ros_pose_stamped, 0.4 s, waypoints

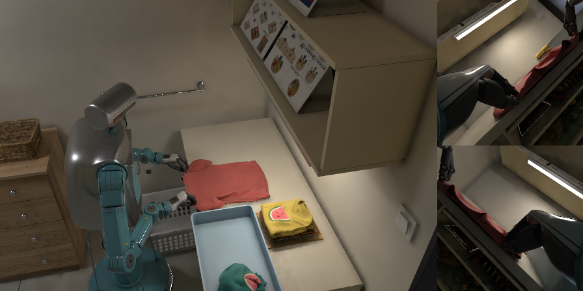R 391 -66 25, 68 25 -69, 65 23 72, 0, tips 15 38 125, 20 50 125, 4 47 125. L 388 184 24, 67 -24 -70, -65 24 -72, 0, tips 16 -35 126, 24 -48 125, 4 -49 126. Base. Camera 289 -1435 1378, 14 79 -60, 98 -19 -3
right_pose: {position: {x: 0.3906, y: -0.0658, z: 0.0247}, orientation: {x: 0.529, y: 0.753, z: 0.321, w: 0.224}}
right_gripper: {position: 0.0000}
right_thumb: {thumb_x: 0.0147, thumb_y: 0.0376, thumb_z: 0.1255}
right_index: {index_x: 0.0195, index_y: 0.0497, index_z: 0.1254}
right_middle: {middle_x: 0.0041, middle_y: 0.0468, middle_z: 0.1253}
left_pose: {position: {x: 0.3876, y: 0.1839, z: 0.0239}, orientation: {x: -0.528, y: 0.755, z: -0.318, w: 0.224}}
left_gripper: {position: 0.0000}
left_thumb: {thumb_x: 0.0155, thumb_y: -0.0355, thumb_z: 0.1257}
left_index: {index_x: 0.0235, index_y: -0.0481, index_z: 0.1250}
left_middle: {middle_x: 0.0039, middle_y: -0.0493, middle_z: 0.1258}
base: {forward: 0.0000, left: 0.0000, turn_left: 0.000}

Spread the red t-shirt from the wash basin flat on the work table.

right_pose: {position: {x: 0.3820, y: -0.0686, z: 0.0305}, orientation: {x: 0.523, y: 0.759, z: 0.317, w: 0.224}}
right_thumb: {thumb_x: 0.0151, thumb_y: 0.0384, thumb_z: 0.1244}
right_index: {index_x: 0.0214, index_y: 0.0558, index_z: 0.1252}
right_middle: {middle_x: 0.0046, middle_y: 0.0558, middle_z: 0.1250}
left_pose: {position: {x: 0.3838, y: 0.1844, z: 0.0298}, orientation: {x: -0.525, y: 0.756, z: -0.321, w: 0.223}}
left_thumb: {thumb_x: 0.0149, thumb_y: -0.0378, thumb_z: 0.1247}
left_index: {index_x: 0.0210, index_y: -0.0567, index_z: 0.1256}
left_middle: {middle_x: 0.0040, middle_y: -0.0565, middle_z: 0.1257}
